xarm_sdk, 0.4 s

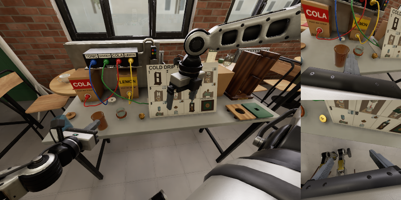R 325 -301 202, 0 0 -100, 0 -100 0, 110. L 470 28 107, 76 -57 -32, -60 -80 0, 0. Base. Head -29 39. Camera 115 -42 459, 68 -38 -63, -49 -87 0
right.set_servo_cartesian([324.8, -301.1, 202.0, -180.0, 0.0, 0.0])
right.set_gripper_position(850)
left.set_servo_cartesian([469.8, 27.6, 107.0, 179.3, -71.6, -35.9])
left.set_gripper_position(0)
base.move(0.0, 0.0, 0.0)
head.move(-29.1, 39.0)

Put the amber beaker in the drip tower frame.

right.set_servo_cartesian([324.9, -301.0, 202.0, -180.0, 0.0, 0.0])
left.set_servo_cartesian([467.4, 28.6, 105.7, 179.3, -71.7, -35.9])
left.set_gripper_position(309)
